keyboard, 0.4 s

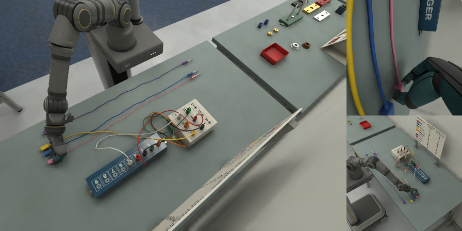R -393 736 187, -54 71 -45, 64 0 -76, 4, tips 13 28 103, 13 52 105, 5 37 55. Base. Camera 747, 8 87 48, 100 -10 0

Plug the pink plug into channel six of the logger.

> d5 r28 w4 x4 thumb -2 -10 5 index -2 11 5
